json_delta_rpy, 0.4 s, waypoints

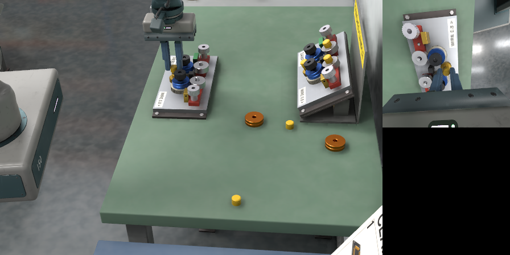R 433 237 60, 1 0 -100, -99 16 -1, 16. Base. Camera 502 -984 790, -3 80 -60, 100 -2 -7

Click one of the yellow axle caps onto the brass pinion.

{"arm": {"position": {"x": 0.5, "y": -0.5, "z": -10.4}, "grip": 0.08}}
